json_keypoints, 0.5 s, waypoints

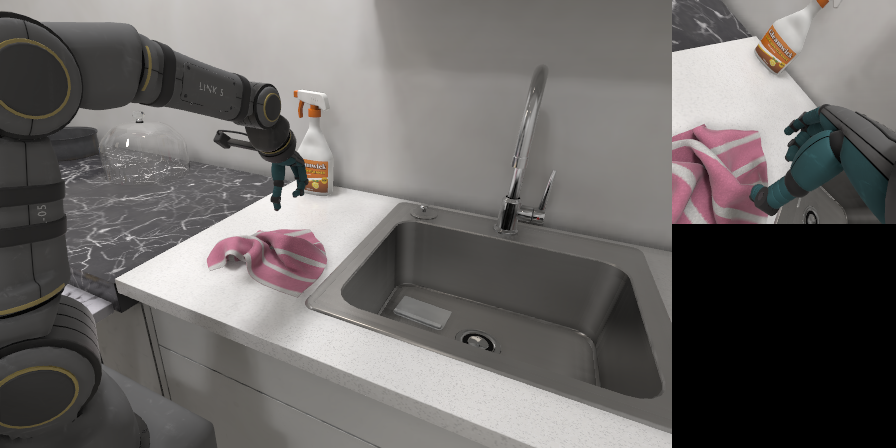R 516 1 1027, 0 0 -100, 100 0 0, 52, tips 14 0 102, 14 83 104, 4 45 91. Camera -71 -386 1313, 81 40 -43, 45 -89 2
{"arm": {"points": [516.0, 0.8, 1147.3, 480.0, 0.9, 1027.4, 551.7, 0.7, 1027.3], "thumb": [14.1, -0.2, 101.8], "index": [14.1, 83.4, 103.8], "middle": [4.2, 44.9, 90.5]}}

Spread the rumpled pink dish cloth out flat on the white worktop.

{"arm": {"points": [516.0, 0.9, 1147.4, 465.5, 1.0, 1027.4, 566.1, 0.8, 1027.3], "thumb": [12.6, -10.7, 103.5], "index": [17.5, 89.1, 104.6], "middle": [3.2, 88.9, 105.5]}}
